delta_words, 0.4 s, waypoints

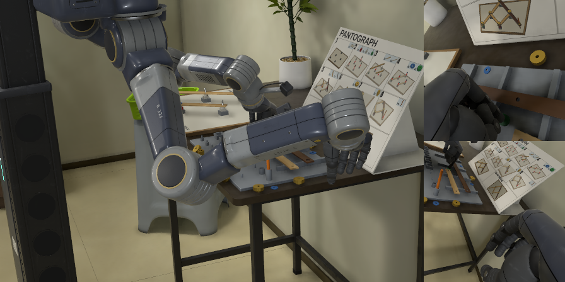R 198 500 1230, -8 95 30, 34 -26 90, 20, tips 15 30 124, 21 64 126, 4 64 125, -12 65 122, -28 67 109. L 107 602 1710, 0 100 0, -42 0 -91, 0, tips 21 -44 80, 18 -46 124, 6 -43 74, -10 -40 66, -22 -39 60. Base. Camera 629, -2 33 94, 100 6 0

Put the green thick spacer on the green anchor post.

R right 0 tipaway 0t500498500i500500500m500500500r500500500l500500500 L left 11 down 1 near 12 tipaway 1t500499500i499495501m500499501r500500500l500501501 B500500500
